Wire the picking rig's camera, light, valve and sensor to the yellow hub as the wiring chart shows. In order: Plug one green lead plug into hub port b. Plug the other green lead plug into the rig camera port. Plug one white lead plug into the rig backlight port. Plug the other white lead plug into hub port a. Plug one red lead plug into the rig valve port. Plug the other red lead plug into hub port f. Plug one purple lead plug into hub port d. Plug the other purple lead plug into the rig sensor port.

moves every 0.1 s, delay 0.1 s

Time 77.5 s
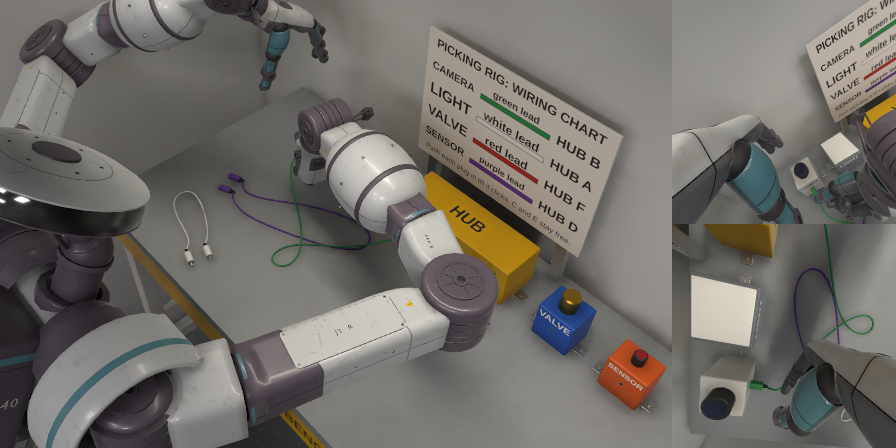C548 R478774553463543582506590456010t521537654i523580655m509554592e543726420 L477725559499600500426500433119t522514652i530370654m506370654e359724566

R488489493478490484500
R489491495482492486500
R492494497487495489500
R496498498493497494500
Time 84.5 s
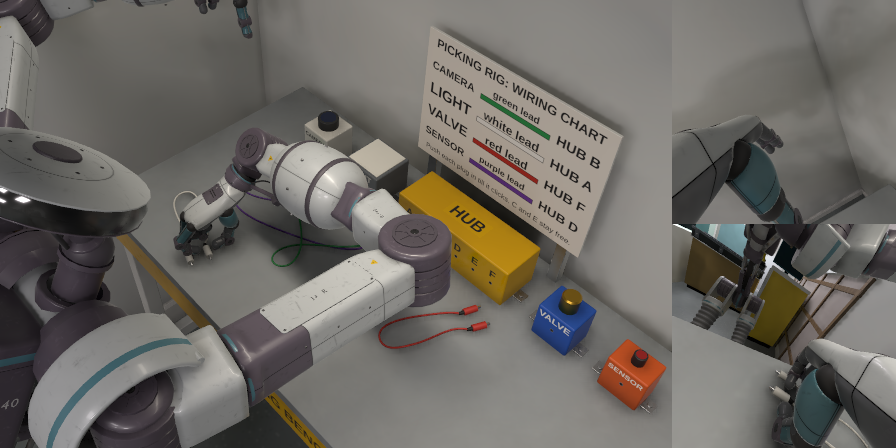C548 R430801504485599493411483457011t524536633i526581635m509554593e531731440 L437732615500600500567500426119t522514652i530370654m506370654e347695561

hold
R500500500
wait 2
R503500501
R505500502t501499500
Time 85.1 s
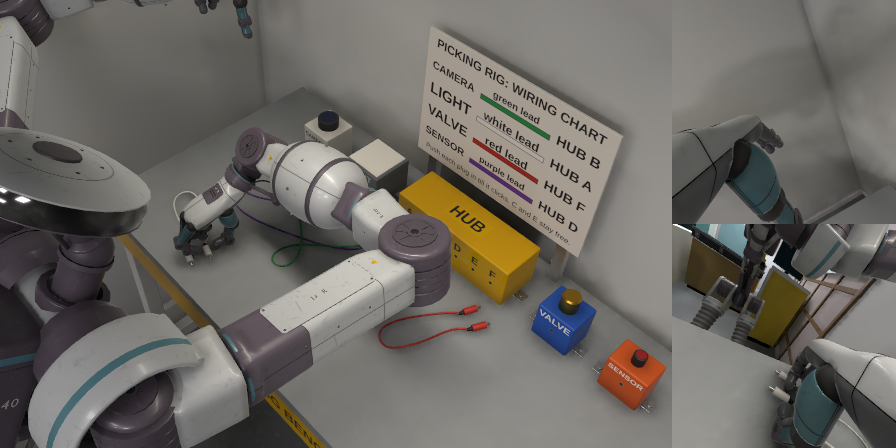C548 R430801504485599493411483457011t524536633i526581635m509554593e531731440 L437732615500600500567500426119t522514652i530370654m506370654e347695561

R507500503501500498500
R507501503502500496500
R506501502503500493500
R504501502504500491500
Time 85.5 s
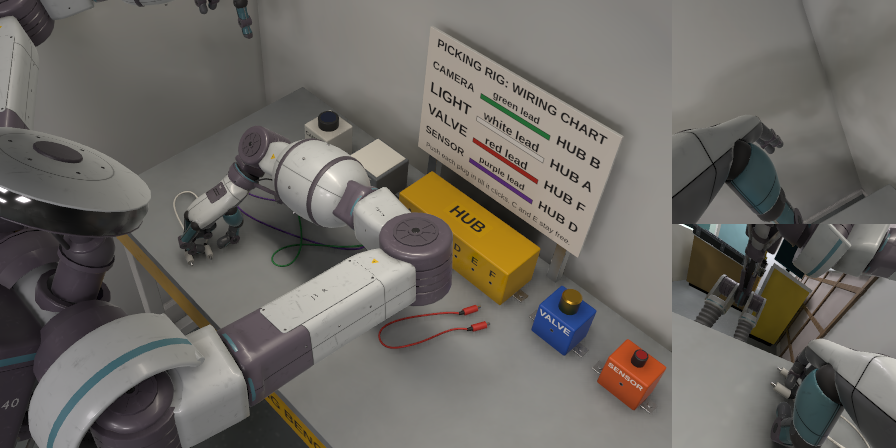C548 R433801505487599494411486457012t525535633i526581635m509554593e531729440 L437732615500600500567500426119t522514652i530370654m506370654e347695561

R502501501504500492500
R501501500503500494500
R500501500502500496500
R500500500
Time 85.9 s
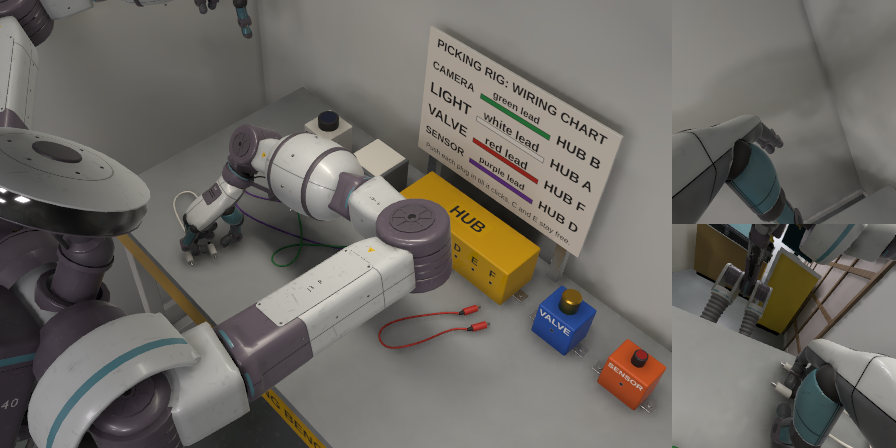C548 R435802506497600499410497456012t525535633i526581635m509554593e530723441 L437732615500600500567500426119t522514652i530370654m506370654e347695561

Rt499500500
hold
hold
hold
